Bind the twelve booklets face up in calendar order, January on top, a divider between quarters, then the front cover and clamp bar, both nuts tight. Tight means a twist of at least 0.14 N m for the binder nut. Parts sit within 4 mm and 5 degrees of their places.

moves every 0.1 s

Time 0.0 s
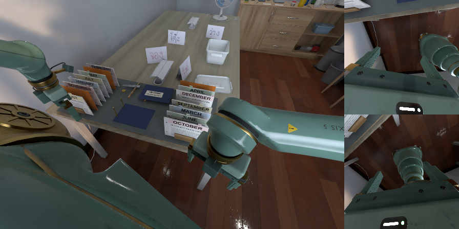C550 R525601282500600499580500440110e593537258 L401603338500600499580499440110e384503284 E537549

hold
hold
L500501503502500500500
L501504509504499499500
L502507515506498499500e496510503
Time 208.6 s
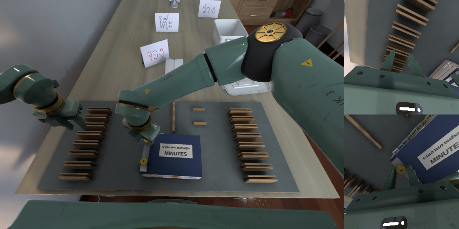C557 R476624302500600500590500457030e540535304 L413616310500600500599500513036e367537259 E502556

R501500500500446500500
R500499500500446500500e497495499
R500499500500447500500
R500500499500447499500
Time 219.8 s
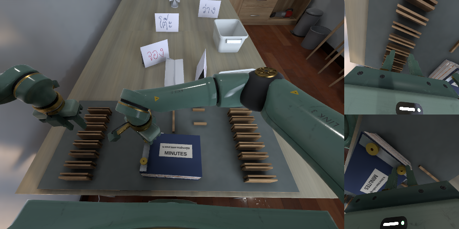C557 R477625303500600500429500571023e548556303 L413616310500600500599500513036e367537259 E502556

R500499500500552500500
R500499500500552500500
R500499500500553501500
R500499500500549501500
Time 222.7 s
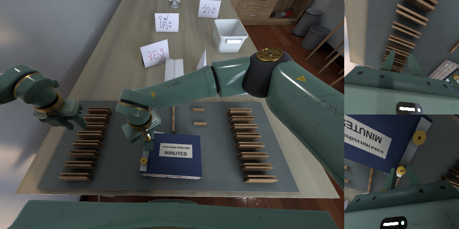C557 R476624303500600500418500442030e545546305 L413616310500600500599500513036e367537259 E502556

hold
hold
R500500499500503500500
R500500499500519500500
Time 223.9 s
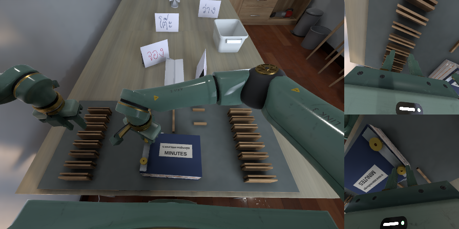C557 R477624303500600501416500555022e547555303 L413616310500600500599500513036e367537259 E502556

hold
R500499499500503501500
hold
R500499499500501500500
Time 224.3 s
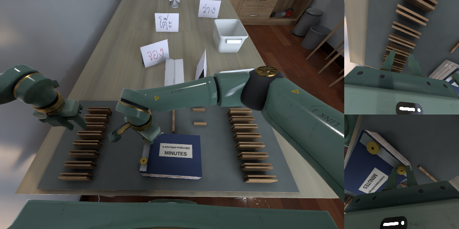C557 R477624303500600500421500561023e548555303 L413616310500600500599500513036e367537259 E502556

hold
R500499499500504500500
R500499499500520500500
R500499500500534500500
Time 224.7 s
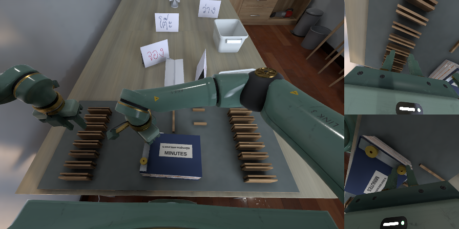C557 R476624302500600500433500574024e548556303 L413616310500600500599500513036e367537259 E502556

R500500500500527501500
hold
R500500500500502500500
hold
hold
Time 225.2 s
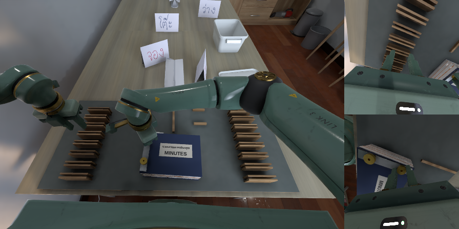C557 R476624303500600500446500584024e548558302 L413616310500600500599500513036e367537259 E502556

R500500500500500500521
hold
hold
hold
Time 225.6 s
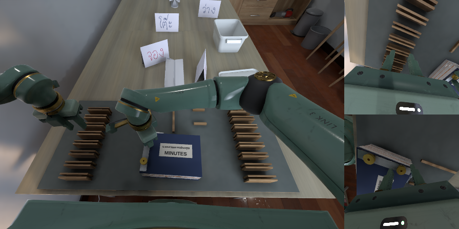C557 R476625303500600500446500584045e548558302 L413616310500600500599500513036e367537259 E502556

R501493499
R501483499
R512478501
R531480504
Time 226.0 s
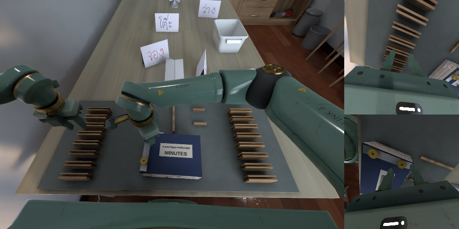C557 R480618303500600500446500584045e551555304 L413616310500600500599500513036e367537259 E502556

R546486507 L501499500500500501500
R552491508
R553493508
R553493507
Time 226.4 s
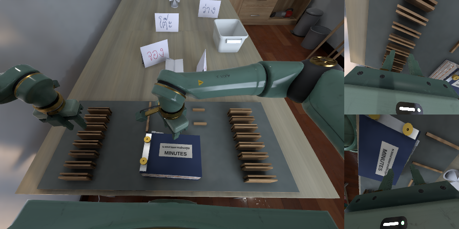C557 R502614307499600500446499584045e571551305 L413616310500600500599500513036e367537260 E502556

R554493507
R554494507
R548494507
R537496505
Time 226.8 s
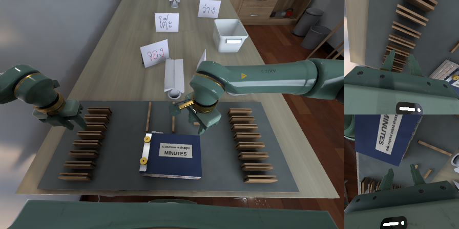C557 R522611310499600500447499585045e592547299 L413616310500600500599500513036e367537260 E502556

R523497503500500499500
R510499501
hold
hold
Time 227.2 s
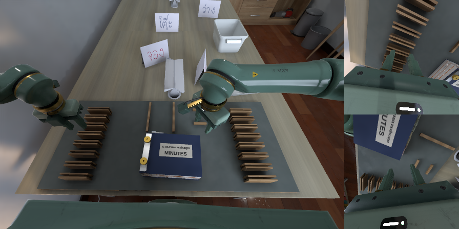C557 R527611311500600500447500585045e597546297 L413616310500600500599500513036e367537260 E502556

hold
hold
hold
hold
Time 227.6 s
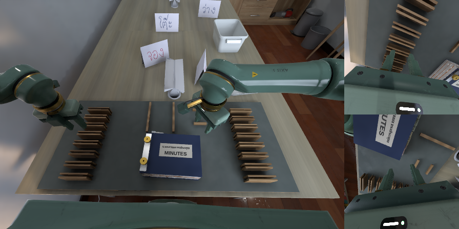C557 R527611311500600500447500585045e597546297 L413616310500600500599500513036e367537260 E502556

hold
hold
hold
hold
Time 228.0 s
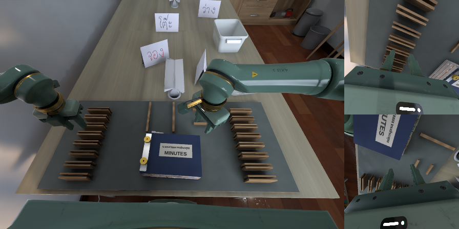C557 R526611311500600500447500585045e597546297 L413616310500600500599500513036e367537260 E502556

done
